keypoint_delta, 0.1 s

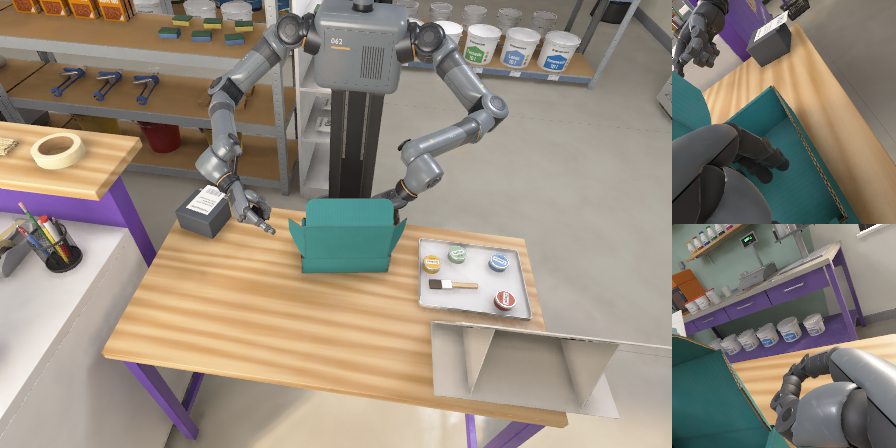R -142 790 759, 88 47 -3, -6 6 -100, 0, tips 35 77 94, 30 110 121, 6 41 65, -13 38 60. L 156 855 804, 4 100 0, 100 -4 8, 90, tips 17 7 124, 28 -100 125, 6 -100 125, -17 -100 121. Base. Camera 1752, 3 73 68, 100 -3 0

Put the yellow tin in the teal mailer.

R500501500t500500500i500499500m500500500r500500500 L513478501499500508500500495t500500500i500500500m500499500r500499500
